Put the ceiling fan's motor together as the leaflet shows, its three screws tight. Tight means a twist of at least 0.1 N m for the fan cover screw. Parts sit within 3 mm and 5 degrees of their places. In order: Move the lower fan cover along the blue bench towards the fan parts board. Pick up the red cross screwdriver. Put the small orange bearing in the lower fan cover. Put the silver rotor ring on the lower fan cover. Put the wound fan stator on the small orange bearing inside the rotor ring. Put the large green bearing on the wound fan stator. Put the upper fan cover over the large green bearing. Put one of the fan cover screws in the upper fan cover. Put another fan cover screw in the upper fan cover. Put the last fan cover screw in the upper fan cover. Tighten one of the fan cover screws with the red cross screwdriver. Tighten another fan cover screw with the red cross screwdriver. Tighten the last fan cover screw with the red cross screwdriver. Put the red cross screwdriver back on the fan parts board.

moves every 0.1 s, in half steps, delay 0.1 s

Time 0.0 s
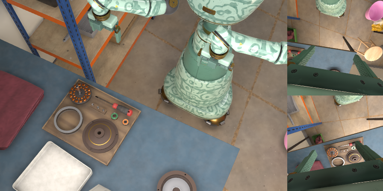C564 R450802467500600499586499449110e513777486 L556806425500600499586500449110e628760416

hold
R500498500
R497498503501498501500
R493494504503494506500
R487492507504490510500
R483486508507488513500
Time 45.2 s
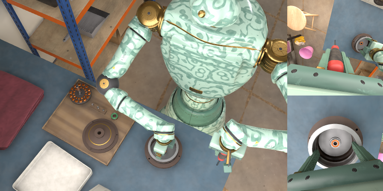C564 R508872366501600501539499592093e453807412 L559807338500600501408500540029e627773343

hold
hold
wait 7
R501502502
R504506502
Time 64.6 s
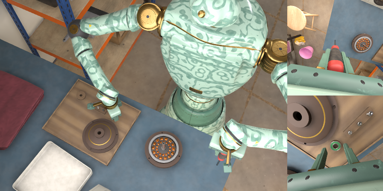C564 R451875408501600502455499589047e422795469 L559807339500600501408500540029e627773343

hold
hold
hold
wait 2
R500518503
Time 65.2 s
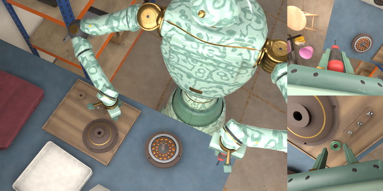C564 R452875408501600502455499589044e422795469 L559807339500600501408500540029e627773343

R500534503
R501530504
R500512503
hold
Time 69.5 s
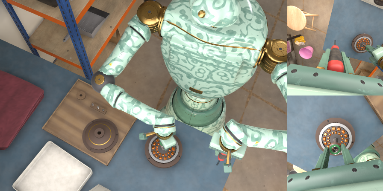C564 R508856367501600501455499589034e450799410 L559807338500600501408500540029e627773343

hold
hold
hold
R501526502
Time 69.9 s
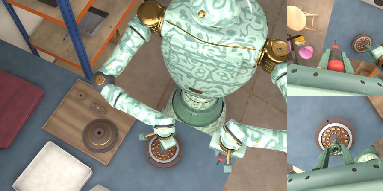C564 R507857367501600501455499589034e450799410 L559807339500600501408500540029e627773343

R501552502
R501564502
R501558502
R501536502
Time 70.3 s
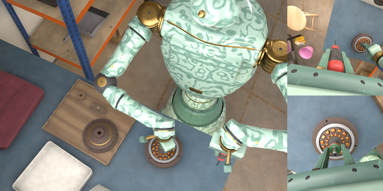C564 R508867367501600501455499589034e452807412 L559807338500600501408500540029e627773343

R501512502
hold
hold
R500502500500500500514
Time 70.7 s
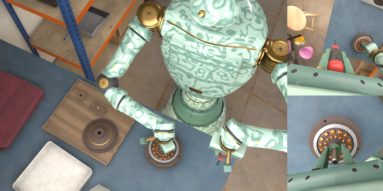C564 R508870367501600501455499589035e452808413 L559807339500600501408500540029e627773343

R500502500500500500510
hold
hold
R501480502
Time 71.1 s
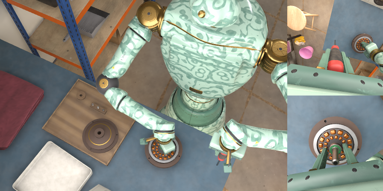C564 R508870367501600501455499589044e453808413 L559807339500600501408500540029e627773343

R503444500e493474490
R500418500
R494412502
R469432509500500500505
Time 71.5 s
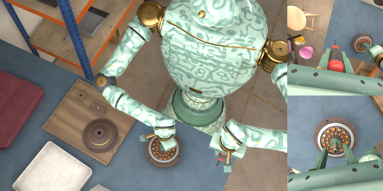C564 R507854367501600500455500589044e450800410 L559807338500600501408500540029e627773343

R434466516
R407496524
R399512530
R399520530
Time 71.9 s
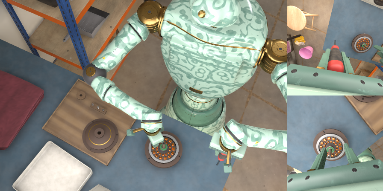C564 R490853371501600500455500589049e438797421 L559807339500600501408500540029e627773343

R399522530
R397522526501500502504
R397522526
R400522527
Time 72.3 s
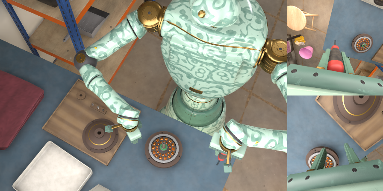C564 R469858377501600501455499589053e429798436 L559807339500600501408500540029e627773343

R398522528
R398522528
R396520529
R408524528
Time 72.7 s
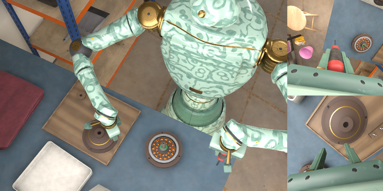C564 R445864383501600501455499589053e425797450 L559807339500600501408500540029e627773343

R427532523500500500504
R454530515
R479516506
R495504504500500503497
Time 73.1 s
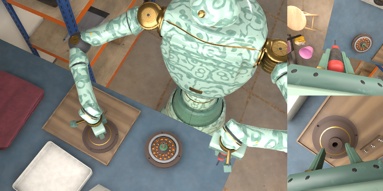C564 R436869386501600501455499589057e424798455 L559807339500600501408500540029e627773343

R501498502
R501498502500500500500
hold
R500498500
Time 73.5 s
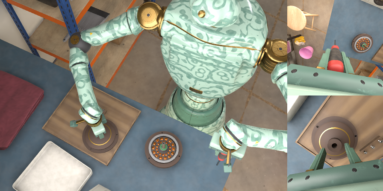C564 R436868386501600501455499589054e424798455 L559807339500600501408500540029e627773343

hold
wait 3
R500522497
R499540496
R499534498
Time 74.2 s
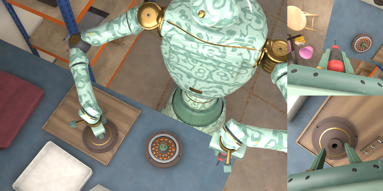C564 R436871385501600502455499589054e425800454 L559807339500600501408500540029e627773343

R498514501
R500502500
hold
R500500500
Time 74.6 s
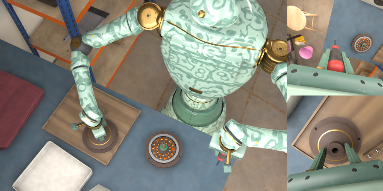C564 R436875385501600501455499589054e425801453 L559807339500600501408500540029e627773343

R500500500500500500460
R501500502500500500460
R501498502500500500460
R501498502500500500490
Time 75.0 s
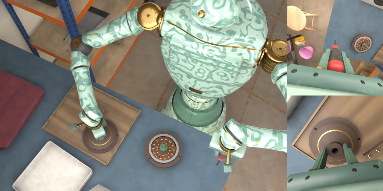C564 R436875385501600501455500589045e425801454 L559807339500600501408500540029e627773343

R501498502501500502490
R498486501501500502490
R498476501
R500478500
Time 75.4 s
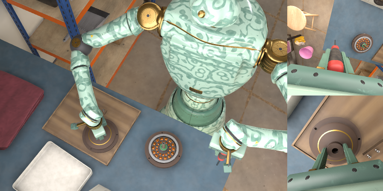C564 R436872385500600501455499589045e425800454 L559807338500600501408500540029e627773343

R501488502
hold
R500496500
hold
hold
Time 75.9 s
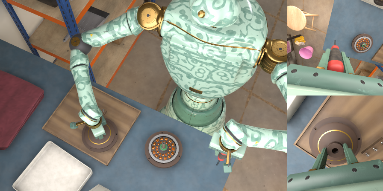C564 R436871385500600501455499589045e424799454 L559807339500600501408500540029e627773343

hold
R503496500
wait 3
R509462498
R521428494500502500500
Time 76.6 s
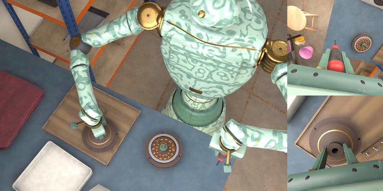C564 R437869385501600502455499589045e424798454 L559807338500600501408500540029e627773343

R552424485500508500500
R584444478500516500500
R603460474500520500500
R609464472500520500500
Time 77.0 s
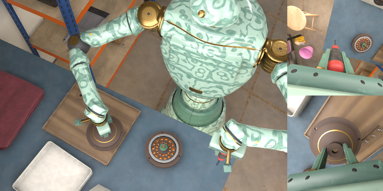C564 R449858382500600501462499593045e425795447 L559807339500600501408500540029e627773343

R609466474499520498500
R610468476500520497500
R609470474502520499500
R609470471500518500500
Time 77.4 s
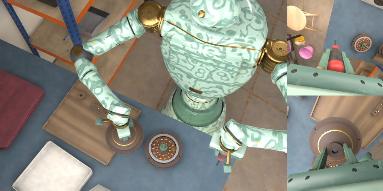C564 R472852376501600501477499597045e430794432 L559807339500600501408500540029e627773343

R606468474500518500500
R606466474499520498500
R606464474499520498500
R602470475500518500500
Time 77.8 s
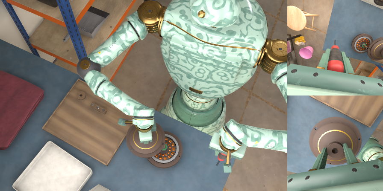C564 R494845370501600501491499600045e441789415 L559807338500600501408500540029e627773343

R575494480500512500500
R541522488499508498500
R516538498e514538499
R505542504e506540505
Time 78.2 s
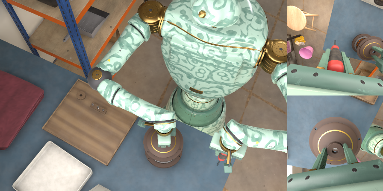C564 R508846366501600501500499600045e449791408 L559807338500600501408500540029e627773343

R499542506
R498540504
R497524502
R498508501
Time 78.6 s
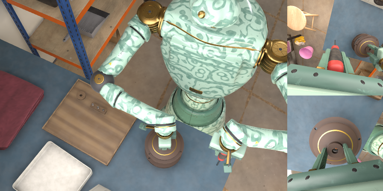C564 R508856367501600501500499600045e450797409 L559807338500600501408500540029e627773343

hold
hold
R500504503
R500514503
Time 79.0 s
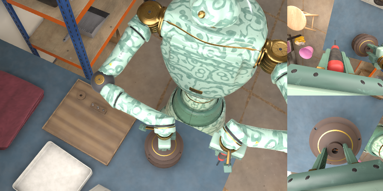C564 R508856367501600501500499600045e450798409 L559807338500600501408500540029e627773343

R500522503
R501528502
R501530502
R503528500
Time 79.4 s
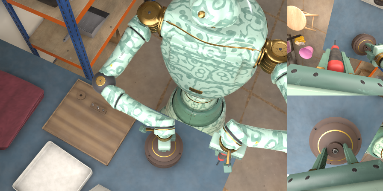C564 R508863367501600501500499600045e451802410 L559807338500600501408500540029e627773343

R504516502
hold
hold
hold
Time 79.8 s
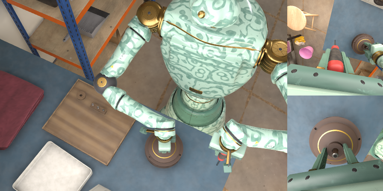C564 R508865367501600501500499600045e451803411 L559807338500600501408500540029e627773343

R498498501
R497500500
hold
R500502500
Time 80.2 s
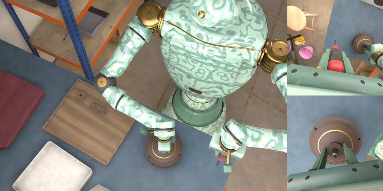C564 R508866367501600501500499600045e451803411 L559807338500600501408500540029e627773343

R500510500
R500516500
R500516500
R500512503
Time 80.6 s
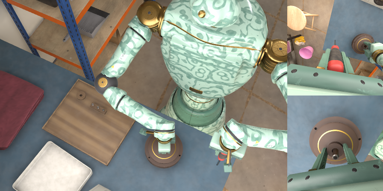C564 R508867367501600502500498600045e452804411 L559807339500600501408500540029e627773343

hold
hold
hold
hold
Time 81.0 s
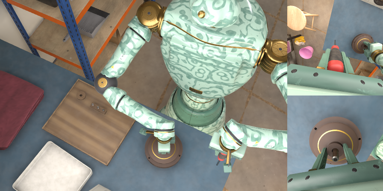C564 R508868367501600500500500600045e451805412 L559807339500600501408500540029e627773343

R500502500
R500506500
hold
hold
hold
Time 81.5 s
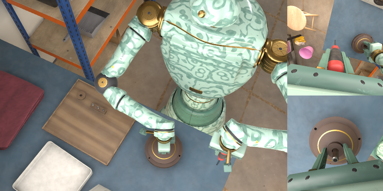C564 R508869367501600500500500600045e452805412 L559807339500600501408500540029e627773343

R500498500
R498496501503502500500
hold
hold
hold
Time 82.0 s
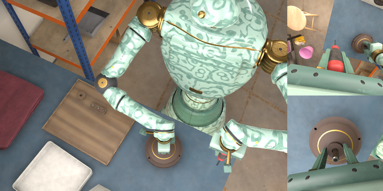C564 R508868367501600501501499600045e452805411 L559807339500600501408500540029e627773343

hold
hold
R498498501
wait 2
R500500503500500500514
R500500503500500500509
hold
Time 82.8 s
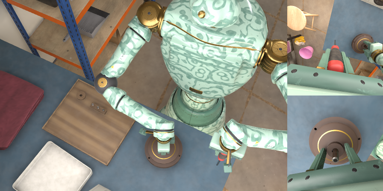C564 R508869367502600501501499600054e451805412 L559807339500600501408500540029e627773343

hold
R500478500
R500442500
R489424509500498500497
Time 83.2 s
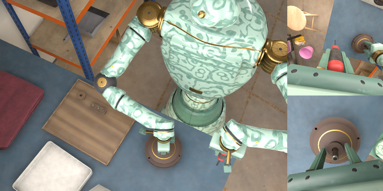C564 R507863367502600501501499600054e450802411 L559807338500600501408500540029e627773343

R467434526500496500500
R442462542501492502495
R421496555501490502500
R409520562500490500495
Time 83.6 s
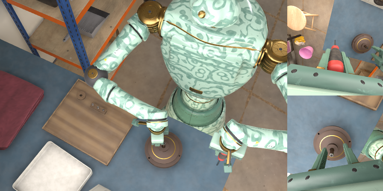C564 R497855374501600500496500600046e440796419 L559807339500600501408500540029e627773343

R404528566502490499500e438518603
R406526565503488500495
R406526565501488502500
R409528565500488500495
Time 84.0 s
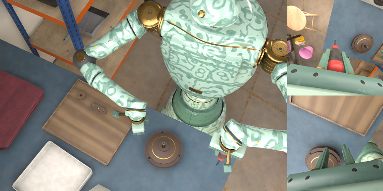C564 R477861388501600501488499599036e428798440 L559807339500600501408500540029e627773343

R406530565500488500500
R408526563501490502495
R412522565501490502500
R413520567500488500495
